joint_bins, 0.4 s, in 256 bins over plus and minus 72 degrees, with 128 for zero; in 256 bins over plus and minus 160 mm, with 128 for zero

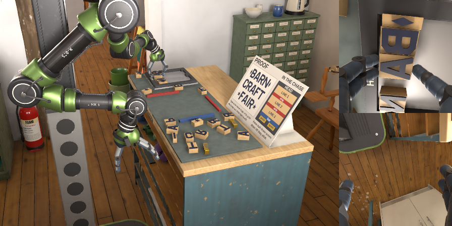R joints 10 -58 142 -1 -107 -3, 108 -225 96, 27 -3 -96, 96 -11 27, 126, tips 0 -75 146, 12 74 147, -12 74 147. L joints 57 28 61 34 -68 116, 444 684 49, -2 0 -100, 100 1 -2, 49, tips 0 34 145, 12 -32 146, -12 -32 146. Torso joints 755. Base. Camera -111 -1318 876, 27 84 -47, 95 -30 -1

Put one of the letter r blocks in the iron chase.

128 128 128 128 128 128 255 128 128 128 128 128 128 128 128 128 128 127 130 128 127 129 109 128 128 128 128 127 128 128 127 128 128 128 128 128
